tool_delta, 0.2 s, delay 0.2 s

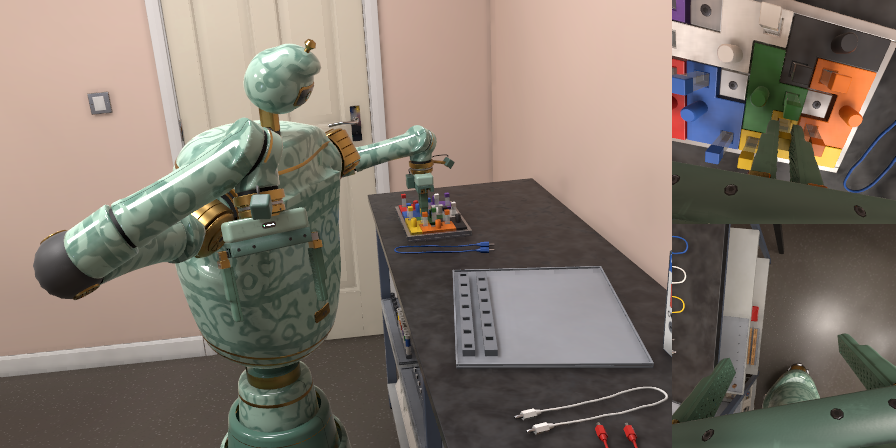R -113 402 850, 11 95 -29, -93 -1 -37, 110. L 197 645 1892, 1 100 1, 5 1 -100, 12. Base. Camera 702, -3 33 94, 100 9 0

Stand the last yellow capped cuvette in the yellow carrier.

R500500500 L500500501500500499515 B500500500
